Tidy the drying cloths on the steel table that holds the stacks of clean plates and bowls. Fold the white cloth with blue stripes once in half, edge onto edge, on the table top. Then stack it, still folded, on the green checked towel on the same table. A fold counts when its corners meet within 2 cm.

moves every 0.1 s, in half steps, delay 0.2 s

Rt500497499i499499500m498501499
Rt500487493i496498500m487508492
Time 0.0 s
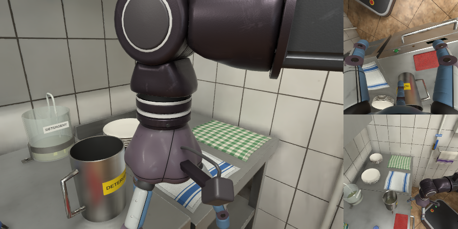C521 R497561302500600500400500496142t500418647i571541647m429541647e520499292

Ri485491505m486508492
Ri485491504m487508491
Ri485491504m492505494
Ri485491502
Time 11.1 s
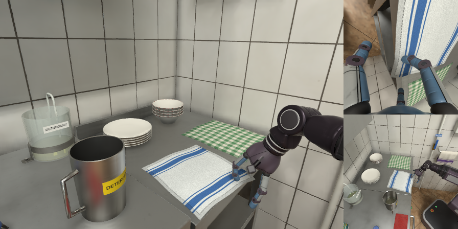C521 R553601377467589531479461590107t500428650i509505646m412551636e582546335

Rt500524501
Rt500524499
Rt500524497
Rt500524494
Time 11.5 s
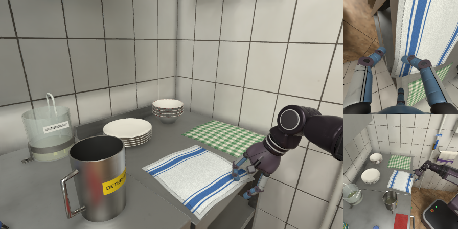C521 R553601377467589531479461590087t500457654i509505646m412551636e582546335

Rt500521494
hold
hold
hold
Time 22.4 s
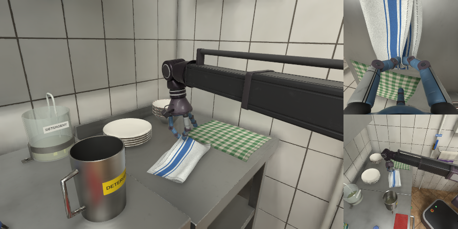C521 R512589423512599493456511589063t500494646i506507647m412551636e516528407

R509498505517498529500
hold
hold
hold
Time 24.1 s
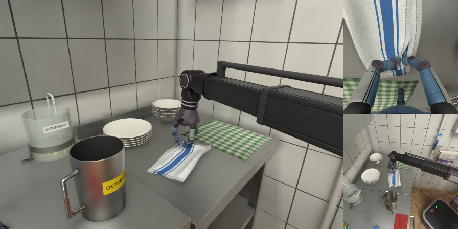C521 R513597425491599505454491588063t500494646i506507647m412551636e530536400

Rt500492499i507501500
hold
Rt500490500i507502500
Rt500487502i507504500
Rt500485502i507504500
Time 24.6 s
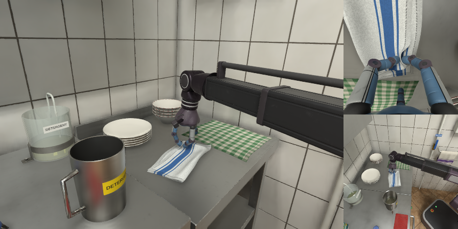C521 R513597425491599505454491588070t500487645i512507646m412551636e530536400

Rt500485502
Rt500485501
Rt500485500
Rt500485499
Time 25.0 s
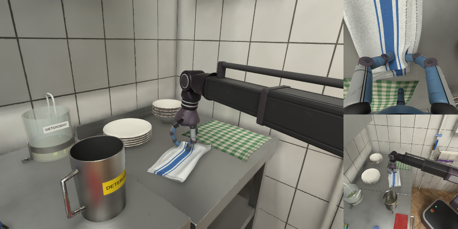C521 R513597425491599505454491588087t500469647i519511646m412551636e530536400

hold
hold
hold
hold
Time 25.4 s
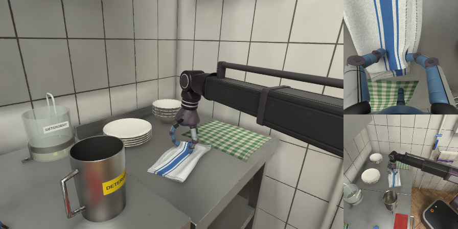C521 R513597425491599505454491588099t500452647i519511646m412551636e530536400

R503502504492500489500
R504502505485500477500
R503500506479500467500
R504496509478500464500
R511494517484500474500
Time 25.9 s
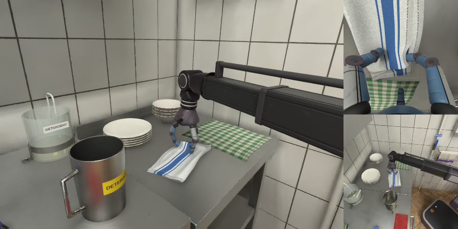C521 R513597425496600502454496589099t500452646i519511646m412551636e528536402

R517496529
R522498536
R524500541
R524500541
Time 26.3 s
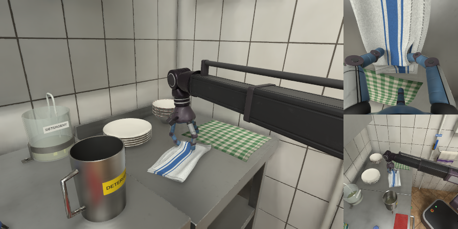C521 R516596428513599493455512588099t500452646i519511646m412551636e521536412

R523500543
R522500541
R518500539
R516500538
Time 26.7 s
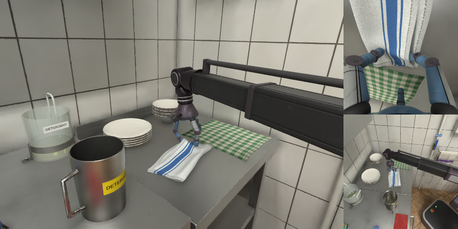C521 R519596434513599492455513588099t500452646i519511646m412551636e523536417

R516500538
R516500540
R515500537
R510500525
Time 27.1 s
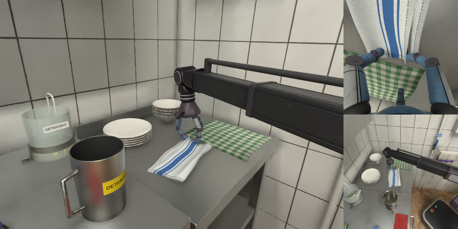C521 R522596441513599493455513588099t500452646i519511646m412551636e526536425

hold
R503500504
hold
hold
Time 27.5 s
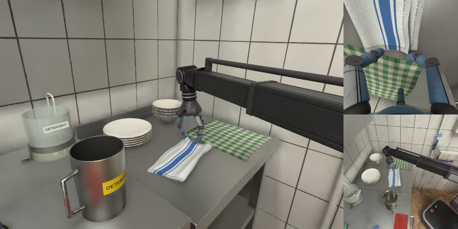C521 R523596445513599493455513588099t500452646i519511646m412551636e527536428

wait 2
R500496500
R500484500e499484502
R500468500e499468502
R500460500e499460502
R500464500e499464502
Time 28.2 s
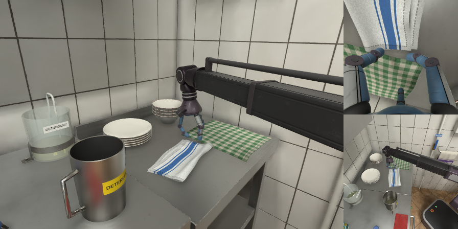C521 R524596445513599493455512588099t500452646i519511646m412551636e527535428

hold
hold
hold
hold
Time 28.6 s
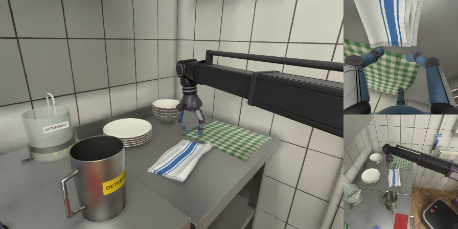C521 R524590445513599493455513588099t500452646i519511646m412551636e527529428

Rt500492500i494496501m508495506
Rm513492509
Ri493496500m514492509
Ri494497499m514492508
Rm515491506
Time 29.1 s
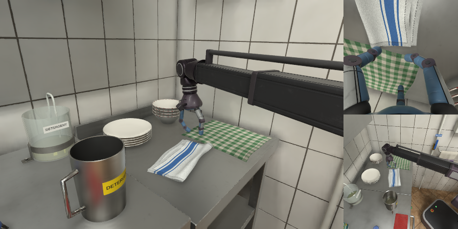C521 R523590445513599493455513588092t500444646i514508647m423545643e527529428

Rm515491506
Rm515491505
Rm515491503
Rm515491502
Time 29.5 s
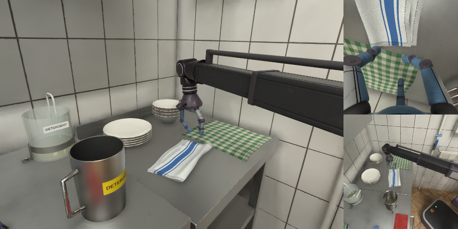C521 R524590445513599493455513588077t500444646i510506646m438536650e527529428

Rm516491501
Rm515491500
Rm515491499
Rm515491498
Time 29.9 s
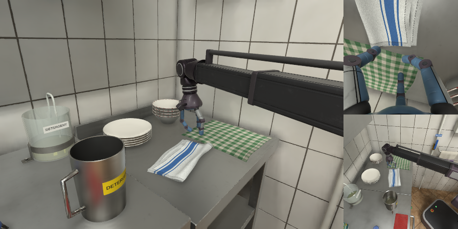C521 R524590445513599493455513588063t500444646i510506646m457525653e527529428

Rm515492497
R494500486502508501500m514492497
R483502460504522502500m512493497
R471502433507536504500m511494497
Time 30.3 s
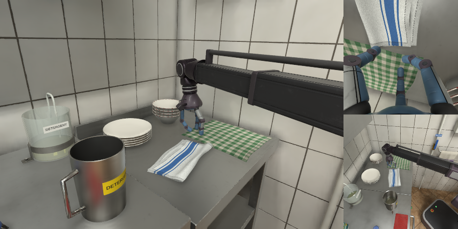C521 R523590445513599493455512589047t500444646i510506646m477513650e527529427

R465502419510546503500m509495497
R462500413510548503500
R461500414509550505500m503498499
R461500414509548505500
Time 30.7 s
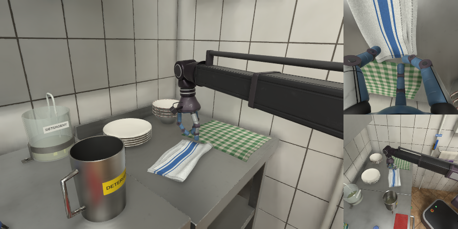C521 R519590435510599494473508596039t500444646i510506646m488507647e525529418

R464502414509548505500
R464502414510548503500
R464502414509550505500
R463500415509550505500
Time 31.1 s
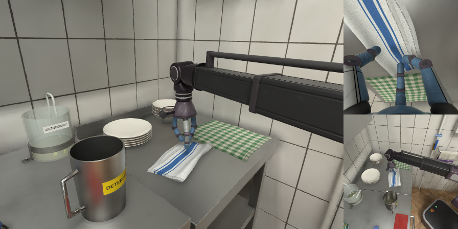C521 R512591419506600498504502600037t500444646i510506646m490506646e522529399

R461500414509550505500
R461500414510548503500
R462498413510548503500
R470498428509540505500
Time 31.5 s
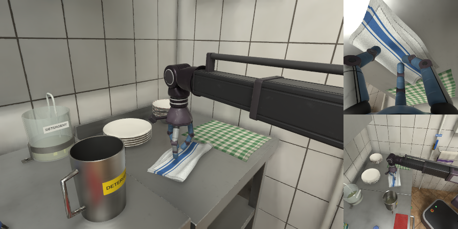C521 R506591405504600502532497595037t500444646i510506646m490506646e518529383

R483500455505526503500
R492500480
hold
hold
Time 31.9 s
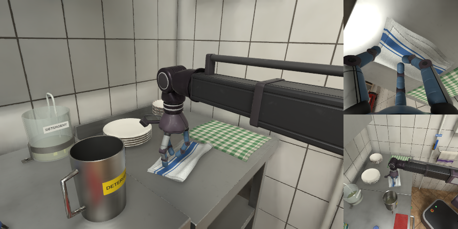C521 R502591395503600505549494587037t500444646i510506646m490506646e516529373

hold
Rt500491500
hold
Rt500491500
Rt500495500
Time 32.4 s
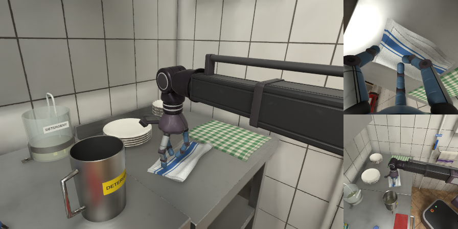C521 R502591395503600505549494587041t500439647i510506646m490506646e516529373

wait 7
R500502500
R500504500
R500506500
R500506500
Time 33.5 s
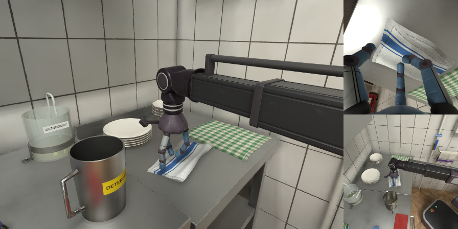C521 R502591395503600505549494587045t500432647i510506646m490506646e516529373

R500506500
R500508500
R500508500
R500510500
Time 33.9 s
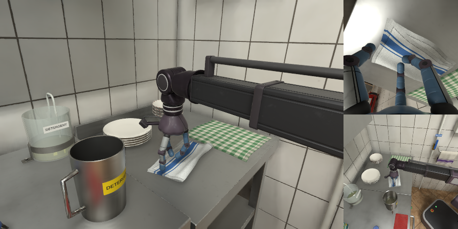C521 R502592395503600505549494587045t500432647i510506646m490506646e516530373

R500510500
R500512500
R500512500
R500512500
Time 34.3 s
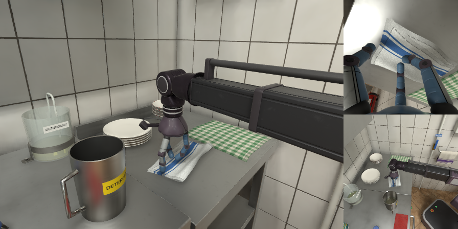C521 R502593395503600505549494587045t500432647i510506646m490506646e516532373

R500512500
R500514500
R500514500
R500514500
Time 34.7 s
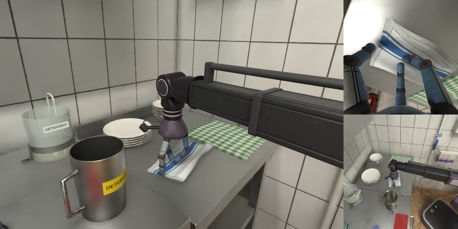C521 R502595395503600505549494587045t500432647i510506646m490506646e516534373

R500514500
R502512501
R502512501
R502512501
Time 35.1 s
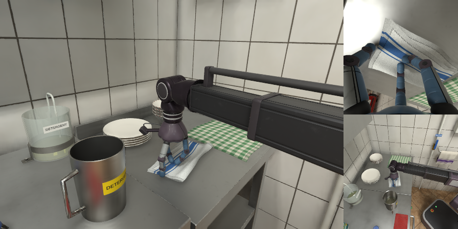C521 R502597395503600505549494587045t500432647i510506646m490506646e516536373

R500512500
R500512500
R500498500t500496500e499498497
Rt500497501
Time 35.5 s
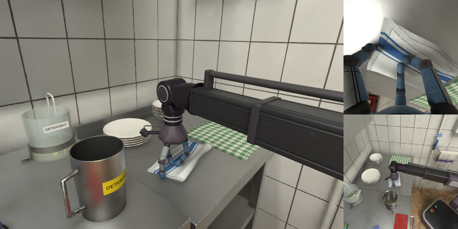C521 R502599395502600504549495587045t500432646i510506646m490506646e517538374

R498496499t500498501
Rt500498501
Rt500497501
Rt500496500
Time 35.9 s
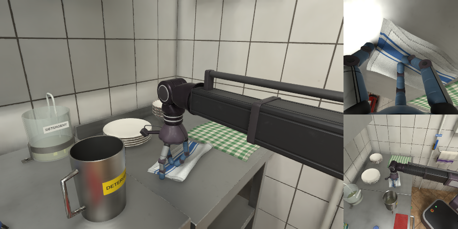C521 R502599395502600504549495587046t500429647i509506646m490505646e516538373

Rt500497499
R500504500t500499497
R500506500t500501497
Rt500503497
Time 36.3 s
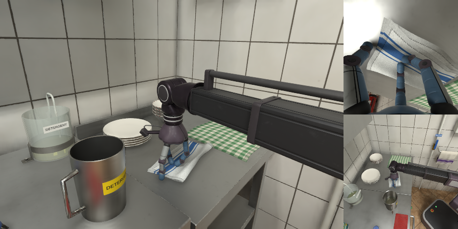C521 R502599395503600504549495587049t500426647i510506646m490505646e516538373

Rt500505500
Rt500505502
Rt500507504
Rt500510505
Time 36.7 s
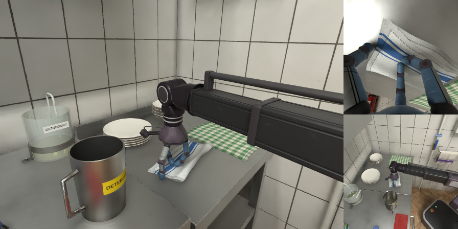C521 R502600395503600505549494587045t500429645i509505645m491505645e516538373

Rt500510505
Rt500509505
R501504503504500497500t500506503
R501504503502500496500t500503501
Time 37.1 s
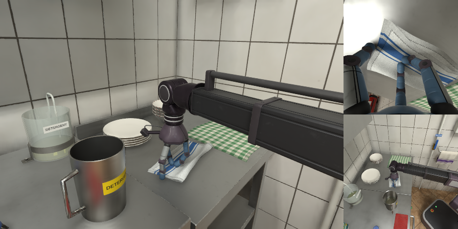C521 R502600395501600502549497587045t500431648i509506646m491506646e517538374

R499504502502500496500t500500499
Rt500498496
Rt500497495
Rt500496495
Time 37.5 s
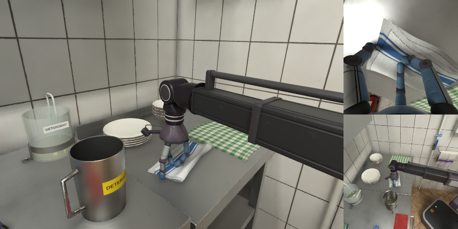C521 R503600395501600501549499587044t500430648i509505645m491504645e517538376

Rt500500499
Rt500503502
Rt500517504i503502502m500501502
Rt500518503m502500502
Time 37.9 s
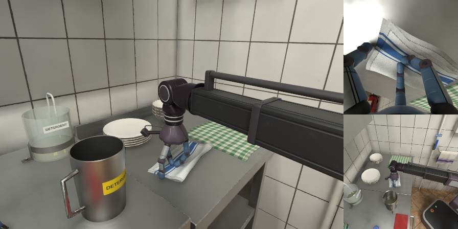C521 R502600395502600502549497587046t500427644i509504645m491504645e517538375

Rt500514501m498502502
Rt500510500
Rt500508500
hold
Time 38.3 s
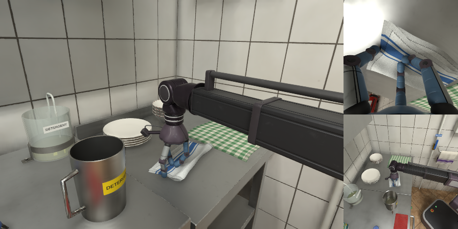C521 R503600395502600502549498587036t500442647i510505645m492505645e517538375

Rt500507500
hold
hold
Rt500506500
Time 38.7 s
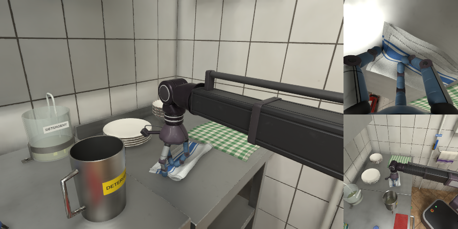C521 R502600395501600501549498587034t500446646i509506645m492505645e517538375

hold
hold
Rt500506500
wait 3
Rt500506500
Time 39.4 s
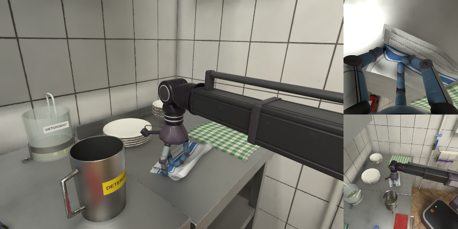C521 R502600395501600501549498587032t500449646i509506645m492505645e517538375

hold
hold
hold
hold
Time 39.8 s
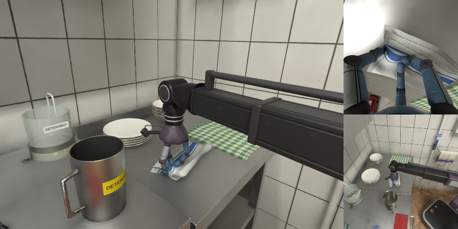C521 R502600395501600501549498587031t500450646i509506645m492505645e517538375

Rt500505500i497498499m503498499
Rt500510499i491495495m509494495
Rt500515498i486492491m514492491
Rt500515498m513493492
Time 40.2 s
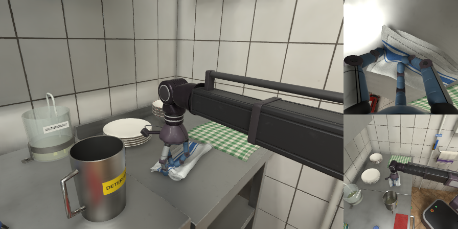C521 R502600395501600501549498587030t500451646i509505645m492505645e517538375

R502500505503500499500t500512499i488495494m512495493
R501500503t500508499i486495494m514496493
Rt500506500i485496494m515496494
Rt500505500i484495493m516496493
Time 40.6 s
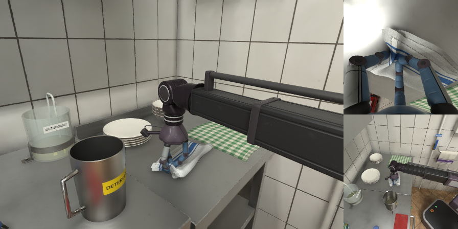C521 R502600395501600501549498587015t500465644i506499642m495498642e517539375

Rt500505499i483495492m518496492
Rt500505499i481495491m519496491
Rt500505499m520496490
Rt500505499i480495490m520495490
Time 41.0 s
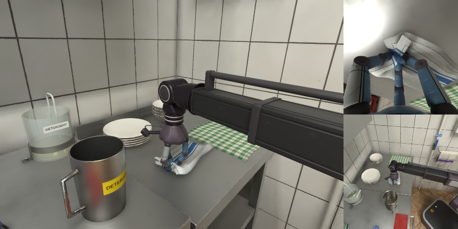C521 R503600396501600502549498587012t500471644i505497644m495496644e517538375

Rm521495489
Rt500505499i479495489
Ri478495489
Rt500506498
Ri478495488
Rt500507498
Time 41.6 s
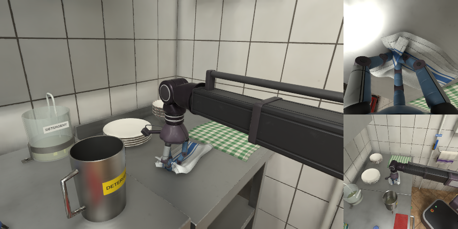C521 R503599396501600502549497587012t500472645i505496646m496494646e517538375

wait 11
R496502498
R496498498
R496496498
hold
hold
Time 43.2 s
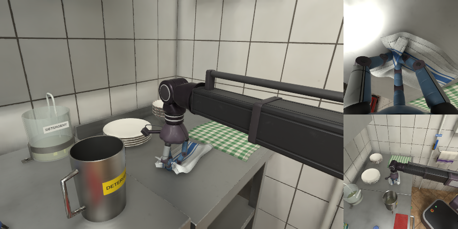C521 R503599396501600502549498587011t500473644i505496646m495494646e517538375

Rt500506498
hold
hold
hold
